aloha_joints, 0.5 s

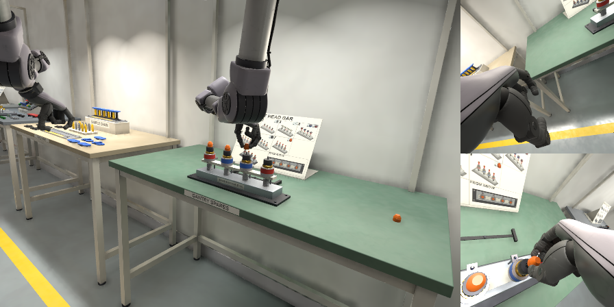R joints 10 2 84 -35 -102 99, 426 -392 1040, 0 0 -100, -25 -97 0, 14, tips 15 32 124, 22 62 125, 5 62 124, -12 43 55, -28 40 51. L joints 32 6 67 32 -73 -47, 627 249 1066, 0 0 -100, -74 68 0, 26, tips 16 -18 109, 23 -75 110, 5 -43 74, -11 -40 66, -27 -38 59. Torso joints 717. Base. Camera -463 45 1235, 90 -38 -23, -38 -93 5
[0.563, 0.106, 1.174, 0.554, -1.277, -0.816, 0.27, 0.016, -0.018, 0.109, 0.023, -0.075, 0.110, 0.005, -0.043, 0.074, -0.011, -0.040, 0.066, -0.027, -0.038, 0.059, 0.177, 0.032, 1.462, -0.610, -1.777, 1.731, 0.15, 0.015, 0.032, 0.124, 0.022, 0.062, 0.125, 0.005, 0.062, 0.124, -0.012, 0.043, 0.055, -0.028, 0.040, 0.051, 0.717, 0.000, 0.000, 0.000]

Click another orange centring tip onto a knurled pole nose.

[0.563, 0.106, 1.173, 0.554, -1.277, -0.816, 0.27, 0.016, -0.018, 0.109, 0.024, -0.075, 0.110, 0.005, -0.043, 0.073, -0.012, -0.040, 0.065, -0.027, -0.038, 0.059, 0.172, 0.036, 1.444, -0.603, -1.757, 1.744, 0.00, 0.017, 0.054, 0.115, 0.021, 0.050, 0.121, 0.005, 0.051, 0.120, -0.012, 0.043, 0.056, -0.027, 0.040, 0.051, 0.717, 0.000, 0.000, 0.000]
